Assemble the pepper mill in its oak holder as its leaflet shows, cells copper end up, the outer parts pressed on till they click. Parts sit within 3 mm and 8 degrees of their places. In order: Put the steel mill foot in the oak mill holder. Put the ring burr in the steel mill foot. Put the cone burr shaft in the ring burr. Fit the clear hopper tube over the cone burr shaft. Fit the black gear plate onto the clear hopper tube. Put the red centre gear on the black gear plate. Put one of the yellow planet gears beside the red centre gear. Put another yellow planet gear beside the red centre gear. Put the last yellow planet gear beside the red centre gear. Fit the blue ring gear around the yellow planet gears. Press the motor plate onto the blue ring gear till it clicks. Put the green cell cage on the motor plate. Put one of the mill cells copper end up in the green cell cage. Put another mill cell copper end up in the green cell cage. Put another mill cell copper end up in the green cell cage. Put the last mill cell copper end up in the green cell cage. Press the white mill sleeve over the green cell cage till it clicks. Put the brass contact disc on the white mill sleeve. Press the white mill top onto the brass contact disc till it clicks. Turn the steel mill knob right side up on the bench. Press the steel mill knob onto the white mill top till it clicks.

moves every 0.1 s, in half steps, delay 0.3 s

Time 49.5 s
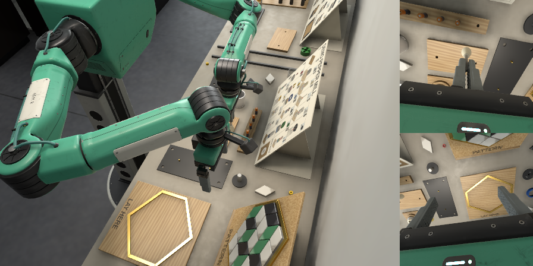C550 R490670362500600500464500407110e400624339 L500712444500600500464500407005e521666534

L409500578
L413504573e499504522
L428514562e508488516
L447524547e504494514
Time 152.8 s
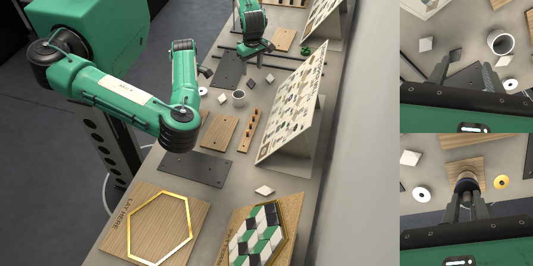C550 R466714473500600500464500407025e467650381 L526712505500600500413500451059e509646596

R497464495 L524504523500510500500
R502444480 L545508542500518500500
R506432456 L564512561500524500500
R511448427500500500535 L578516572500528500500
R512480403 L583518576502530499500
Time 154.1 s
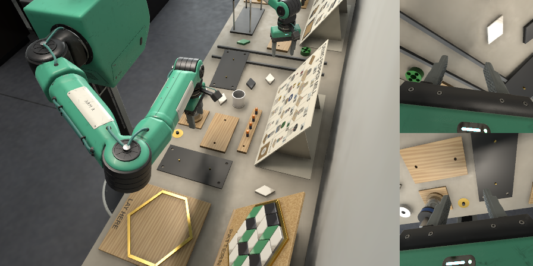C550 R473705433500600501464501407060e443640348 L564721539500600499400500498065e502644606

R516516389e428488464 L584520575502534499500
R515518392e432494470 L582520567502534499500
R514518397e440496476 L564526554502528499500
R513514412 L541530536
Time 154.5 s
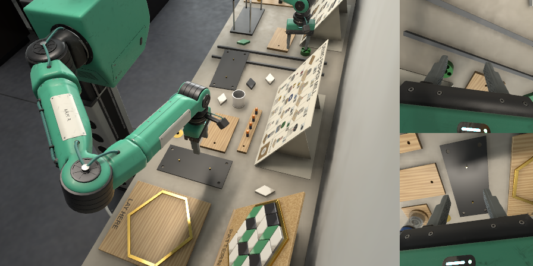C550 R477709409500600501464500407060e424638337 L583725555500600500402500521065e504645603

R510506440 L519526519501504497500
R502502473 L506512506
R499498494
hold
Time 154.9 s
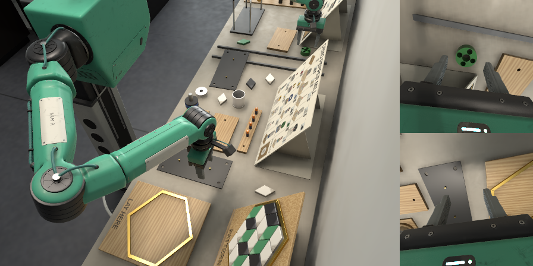C550 R480712390500600501464500407060e411637331 L595731566499600500407499536065e509649594

hold
hold
hold
L498496497
hold
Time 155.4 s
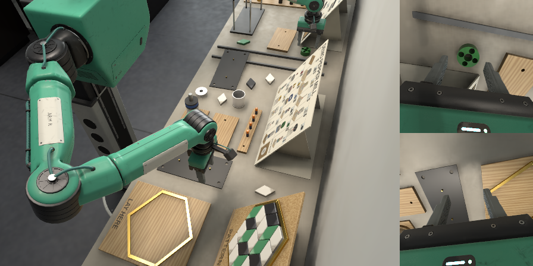C550 R481713388500600500464500407060e409637331 L595732566500600500407500536065e509650593

hold
hold
L494518499
L492536498
L492542498
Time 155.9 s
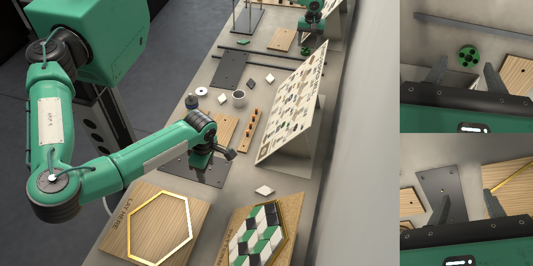C550 R481713388500600500464500407060e409637331 L595732566500600500407500536065e510650593

L494532499500500500500
L496518500
hold
hold
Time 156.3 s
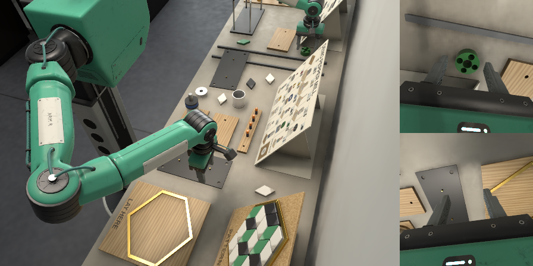C550 R481713388500600500464500407060e410637331 L595737565500600500407500536065e510652592

L497496499500500500460
L497496499500500500460
L497496499500500500460
L497498499500500500490
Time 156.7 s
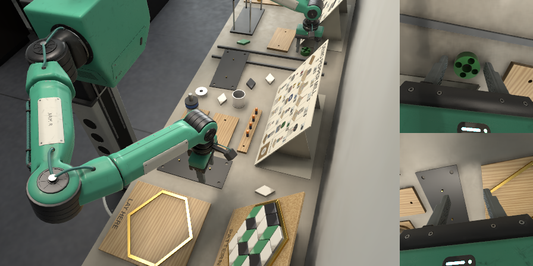C550 R481713388500600500464500407060e410637331 L594741565500600500407500536065e510654591

L497498499500500500490
L497498499500500500490
hold
hold
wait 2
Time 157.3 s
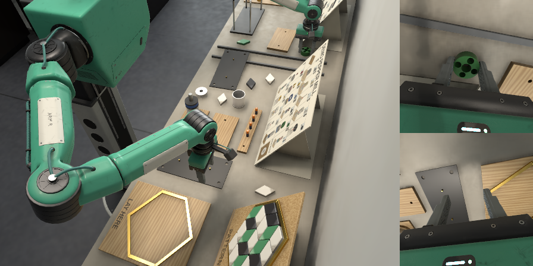C550 R481713388500600500464500407060e409637331 L594741565500600500407500536043e510654590

hold
hold
L497496502
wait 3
L496472498
L494446494
L478424483
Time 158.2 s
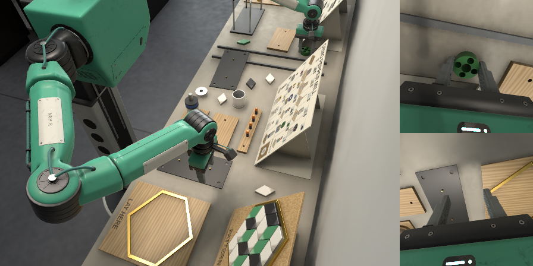C550 R481713388500600500464500407060e410637331 L594741566500600500407500536043e510654591

L457422465e484462538
L436434443e482462539
L421454429500498500500
R497500499500498500500 L412472423
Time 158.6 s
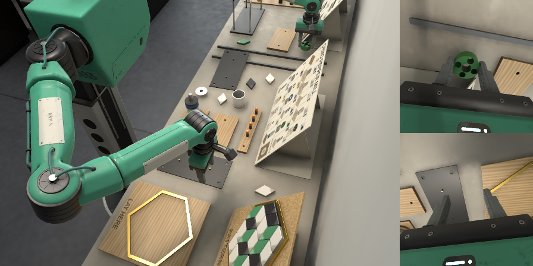C550 R481713388500600500464500407060e409637331 L592730563500600500407500536043e508650595

R499498498 L412476423498498501500
L412478423
L413476425499498503500
L413478425e504496495
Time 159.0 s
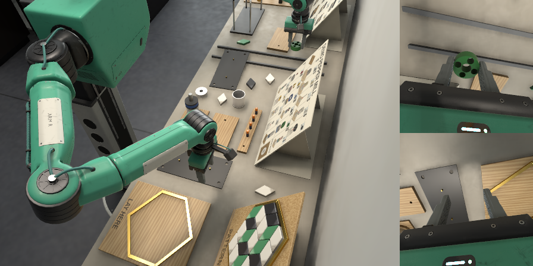C550 R480713388500600500465500406060e409637331 L576721549501600500406501535043e504644604

L414480422e508494490
L413480420500498500500
L410478417
L412478418498498501500
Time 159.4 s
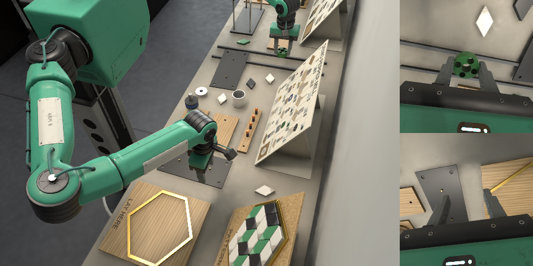C550 R481712388500600500465500406060e410637331 L559716534501600500406500534043e502643606

L412480423499498503500
L413480425e526506463
L414478422e531504455
L415474421500498500500e534504446
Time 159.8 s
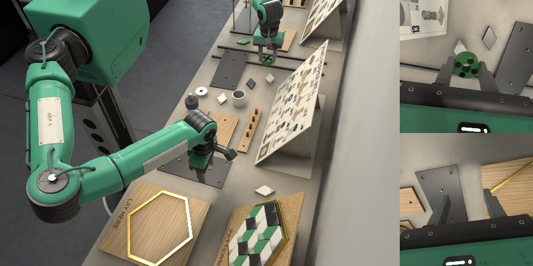C550 R481713388500600500465500406060e410637331 L541712517501600500405501533043e504643603

L415474421e536506440
L414476422e536508433
L413478425498498501500e533512425
L416480425e533510421
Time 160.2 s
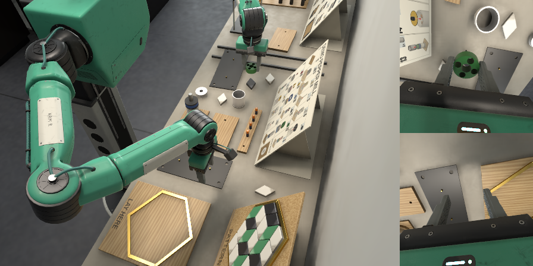C550 R481713388500600500465500406060e410637331 L523708501501600500405501531043e510644594

L417480427
L414480426501498502500
L414478426
L415478424
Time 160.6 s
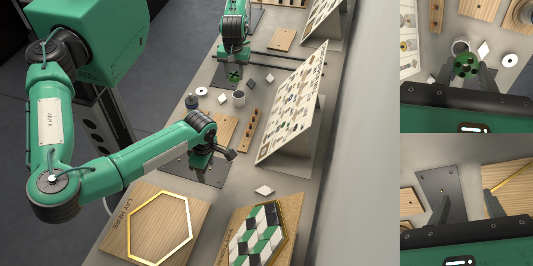C550 R481713388500600500465500406060e410637331 L506703485501600500405501530043e517645579

L419476426
L428480434498498501500
L442484449
L466490472
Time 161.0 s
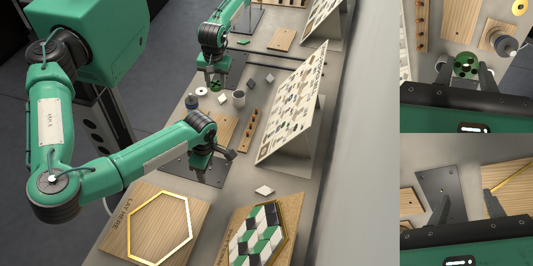C550 R481713387500600500465500406060e410637331 L488699469500600501404500529043e522647558

hold
L498498504
hold
hold
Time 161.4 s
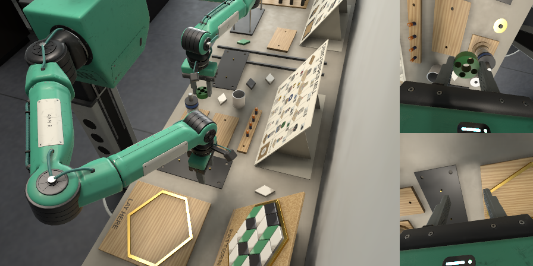C550 R480713387500600500465500406060e410637331 L478697460500600500404500529043e523648541

hold
L499500503
hold
hold
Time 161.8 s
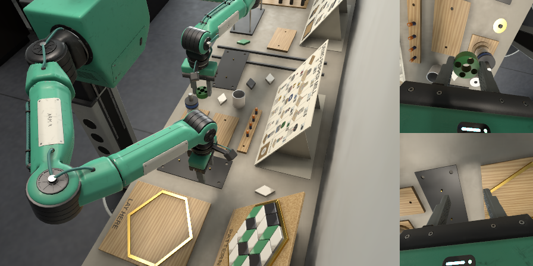C550 R481713387500600500465500406060e410637331 L478697460500600500404500529043e523648541

hold
B497498505
B490492519
B481485537
B474479551
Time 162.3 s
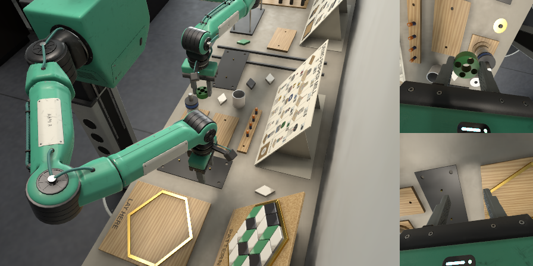C550 R481713387500600500465500406060e409637331 L479697460500600500404500529043e523649541

L492496503501500497500 B471477556
B473479550
B480485537
B491493518
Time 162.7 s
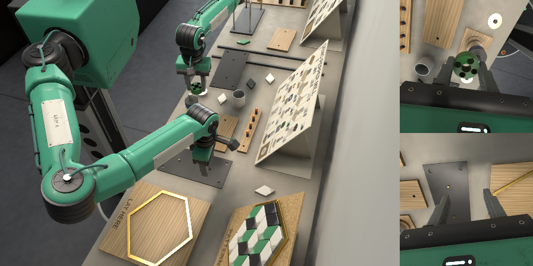C550 R482713395500600500476500403060e416637331 L471697468500600500402500517043e510649551

hold
hold
hold
hold
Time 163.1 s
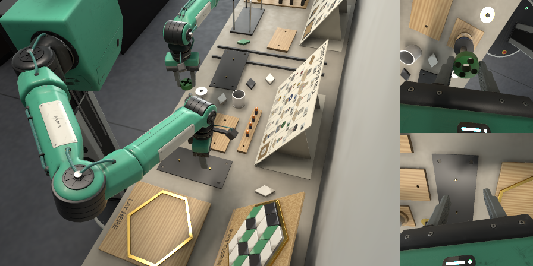C550 R481712401500600500484500401060e423637332 L464697472501600500400501509043e493648560

hold
hold
hold
hold
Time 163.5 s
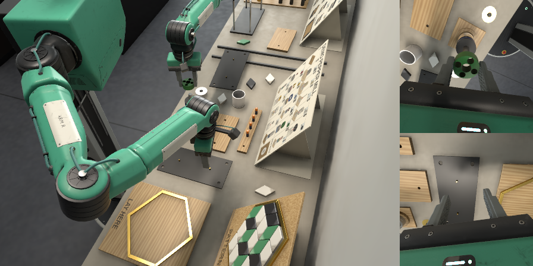C550 R482713401500600500484500401060e423637332 L465697473500600500400500509043e493648560

hold
hold
L499518503
L502538503
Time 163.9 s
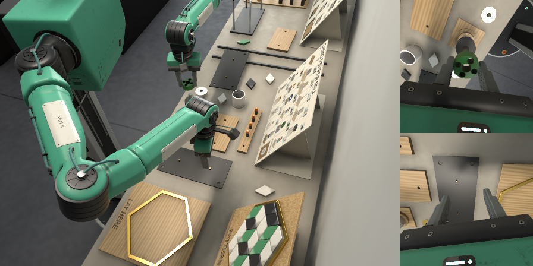C550 R482713401500600500484500401060e423637332 L465697472500600500400500509043e493648560

L503544505
L501534506
L500518504
hold
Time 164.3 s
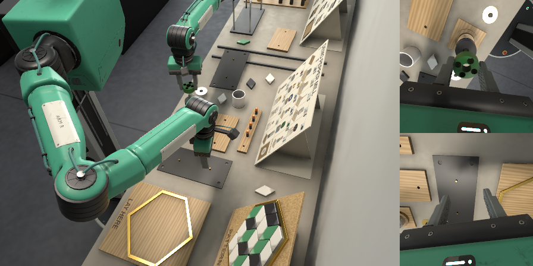C550 R481713401500600500484500401060e423637332 L466702472500600501400500509043e492651561

hold
hold
L496504500
L496510500
L496518500
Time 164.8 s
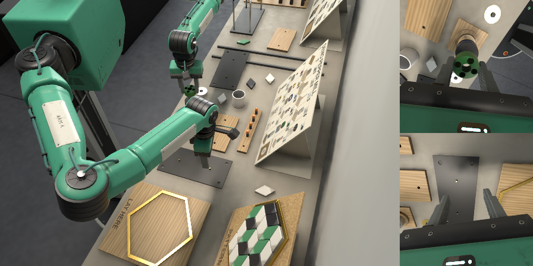C550 R482713401500600500484500401060e423637332 L466705473500600500400500509043e492653562

L497522502
L497528502
L498530501
L498528501
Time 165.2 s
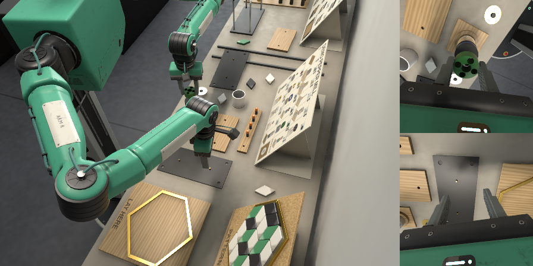C550 R482713401500600500484500401060e423637332 L466708473500600500400500509043e491654561

L497522502
L497512502
hold
hold
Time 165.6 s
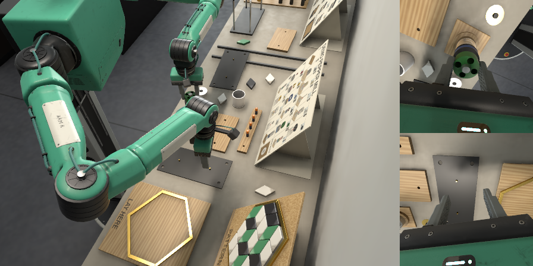C550 R482713401500600500484500401060e423637332 L466714473500600501400500509043e490658562

L498500501500500500515
L498500501500500500510
hold
hold
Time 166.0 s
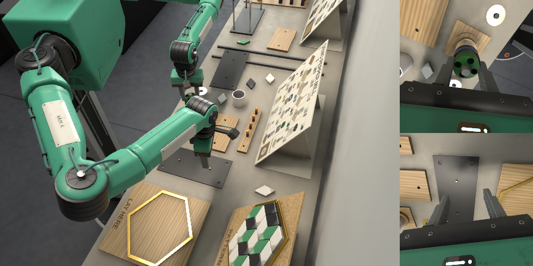C550 R482713401500600500484500401060e423637332 L466715473500600500400500509043e490659562

hold
hold
hold
L501474502
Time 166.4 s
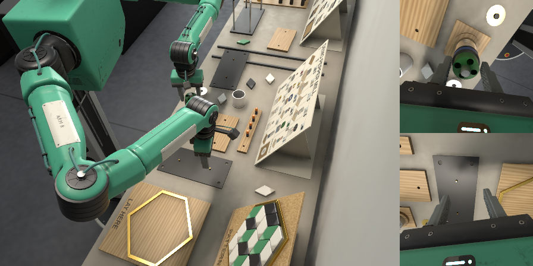C550 R482713401500600500484500401060e423637332 L466715472500600500400500509053e490659562

L503450501
L511442495500498500500
L519452493500494500500
L530470491500482500500
L536488487500468500477
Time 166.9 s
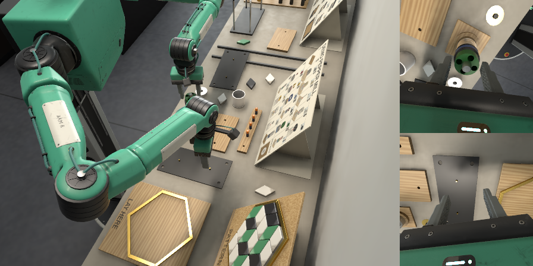C550 R482713401500600500484500401060e423637332 L466710472501600500400501509053e491656561

L543504485498462501500
L549512484500462500500
L554516485499462498500e500504493
L556520484499460498500
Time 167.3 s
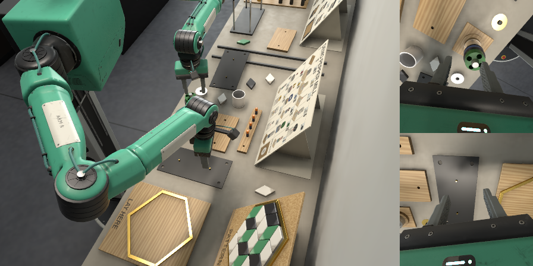C550 R482713401500600500484500401060e423637332 L472704470500600501400500496041e492653560

L556520484499460498500
L558520483500462500500
L559520482500462500500
L557522481499460498500
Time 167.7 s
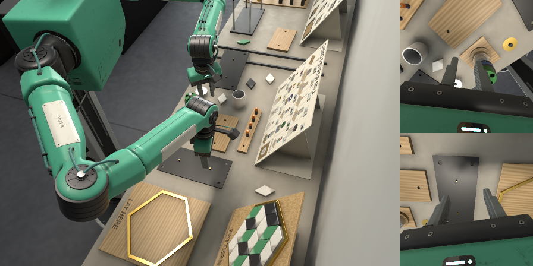C550 R482713401500600500484500401060e423637332 L483707466500600500405500468030e492654558

L555522482499460498500
L555522482499462498500
L557522481499462498500
L557522481499462498500e501504471
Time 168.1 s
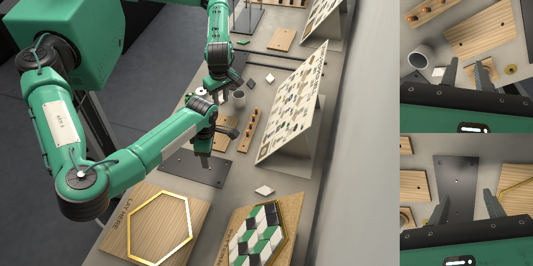C550 R482713401500600500484500401060e423637332 L496712462500600501418500443030e492657555

L553520483499460498500e502502468
L552518484499460498500e498508471
L544520487499462498500
L539522490499466498500
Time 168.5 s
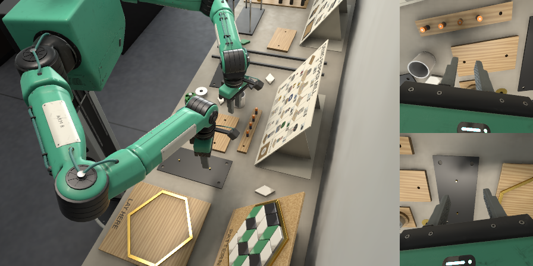C550 R482713401500600500484500401060e423637332 L508717457500600500437500423030e491659549

L530526491499478498500
L524528492
L512518497
hold
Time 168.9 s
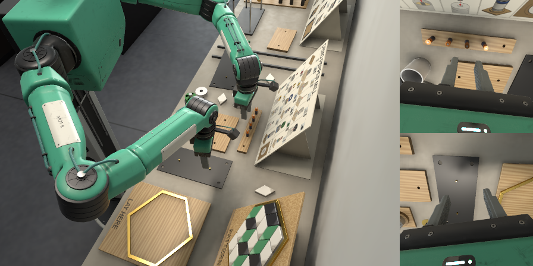C550 R482713401500600500484500401060e423637332 L518722454500600500460500408030e491661543

L499498503
hold
L499502503
L499516503
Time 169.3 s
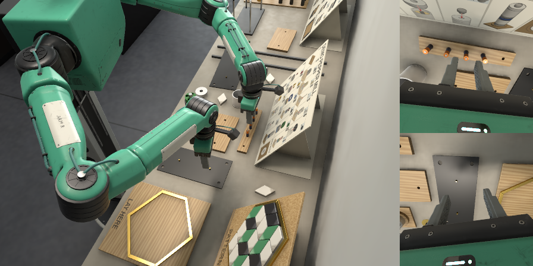C550 R482713401500600500484500401060e423637332 L521726453500600500464500407030e490663541

L499530503
L498534504
L498528504
L499514503
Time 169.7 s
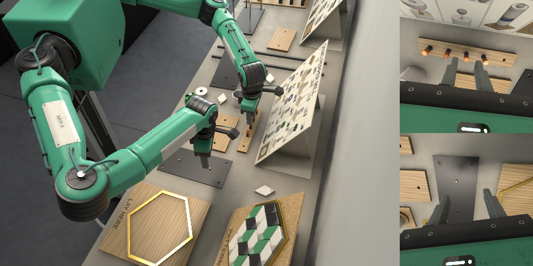C550 R482713401500600500484500401060e423637332 L521728453501600500464500407030e490664541

hold
hold
L497498502500500500470
hold
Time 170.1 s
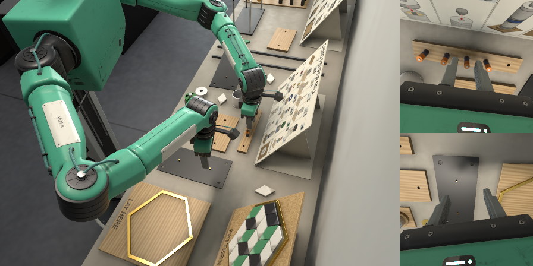C550 R482713401500600500484500401060e423637332 L521733453501600500464500407030e489667540

hold
hold
hold
hold
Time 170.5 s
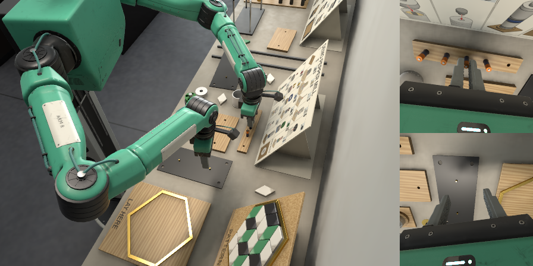C550 R482713401500600500484500401060e423637332 L521733453501600500464500407010e489667540

L499476503
L498452504
L487428506e513466513
L470420512e513466520
L444428520e508474532
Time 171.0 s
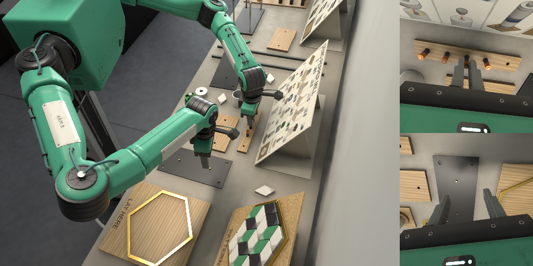C550 R482713401500600500484500401060e423637332 L521730453501600500464500407009e489666540

L423442531e503486543
L412454541e498494550
L409458547e497496552
L408460545e496496547
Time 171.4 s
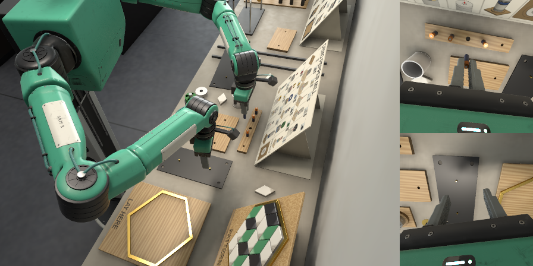C550 R482713401500600500484500401060e423637332 L513716456501600500464500407009e491660546

L407460544e495498541
L405460540e495496534
L405460540e496494531
L409458543
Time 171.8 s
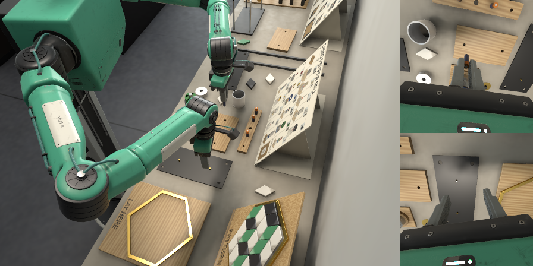C550 R482713401500600500484500401060e423637332 L495707465501600500464500407009e491659557

L415462541
L427480534
L444500523
L468512513
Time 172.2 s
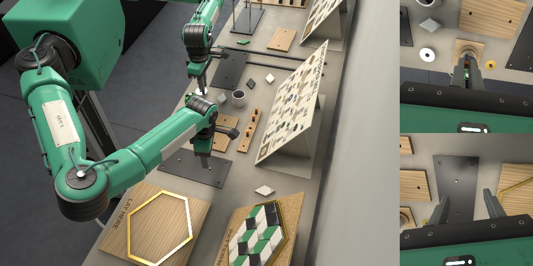C550 R482713401500600500484500401060e423637332 L476699473501600500464500407009e490657563

L489516505
L498516501
L498512501
hold
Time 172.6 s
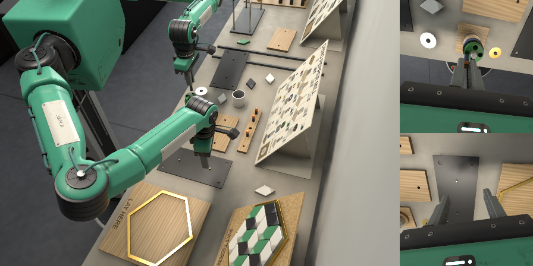C550 R482713401500600500484500401060e423637332 L467699477501600500464500407009e489659566

hold
hold
L498506501
L499512498
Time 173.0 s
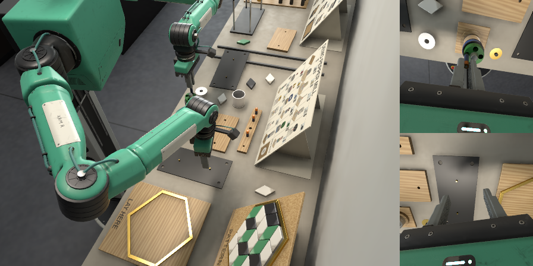C550 R482713401500600500484500401060e423637332 L467701477500600500464500407009e489660566

L499510498
hold
hold
hold
L497508502
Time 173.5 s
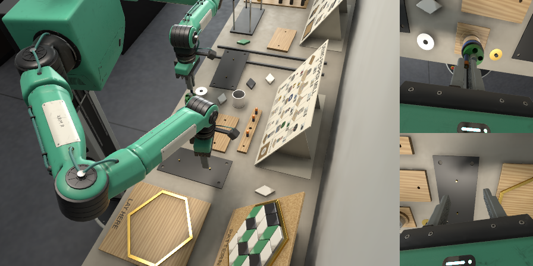C550 R482713401500600500484500401060e423637332 L467703476500600500464500407009e488661566

L497518502
L499522503
L499518503
hold
hold
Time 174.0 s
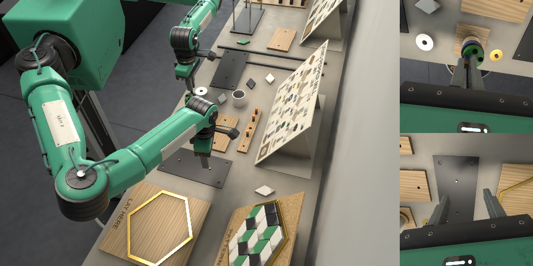C550 R482713401500600500484500401060e423637332 L467705476501600500464500407009e488662566

hold
L498498501500500500515
L498500501500500500506
hold
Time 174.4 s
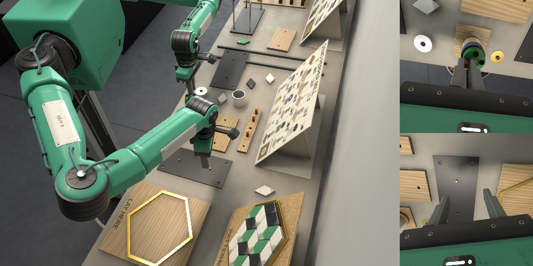C550 R482713401500600500484500401060e423637332 L467708476501600500464500407009e487664566

hold
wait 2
L504476500
L515460493500500500515
L542480474
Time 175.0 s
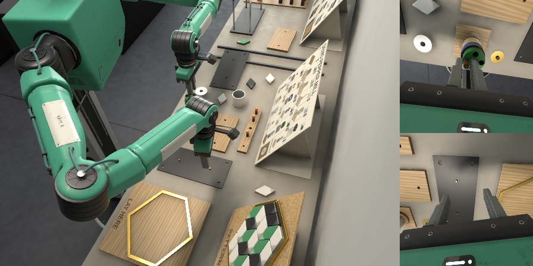C550 R482713401500600500484500401060e423637332 L467708476500600500464500407015e487664566

L569516455
L587534443e510498463
L593536442
L592536440
